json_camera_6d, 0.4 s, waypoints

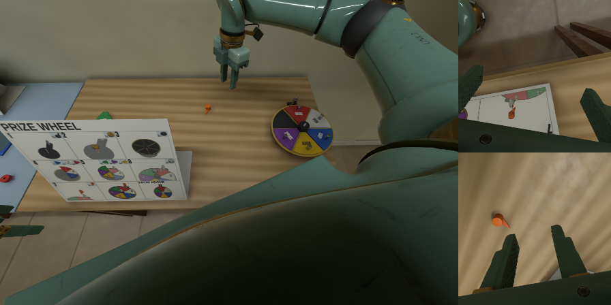R -2 -247 539, -8 50 87, 65 69 -34, 38. L -548 175 406, 0 43 90, -91 -37 18, 110. Base. Camera 568, 0 -43 -90
{"right": {"position": [-0.002, -0.247, 0.539], "rotation": [0.759, -0.534, 0.373, 0.647, 0.685, -0.335], "gripper": 0.038}, "left": {"position": [-0.548, 0.175, 0.406], "rotation": [-0.410, 0.824, -0.391, -0.912, -0.369, 0.179], "gripper": 0.110}, "base": [0.000, 0.000, 0.000]}

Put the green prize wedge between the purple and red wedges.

{"right": {"position": [-0.054, -0.281, 0.539], "rotation": [0.774, -0.570, 0.275, 0.633, 0.699, -0.331], "gripper": 0.038}, "left": {"position": [-0.548, 0.176, 0.406], "rotation": [-0.405, 0.826, -0.391, -0.914, -0.364, 0.177], "gripper": 0.110}, "base": [0.000, 0.000, 0.000]}
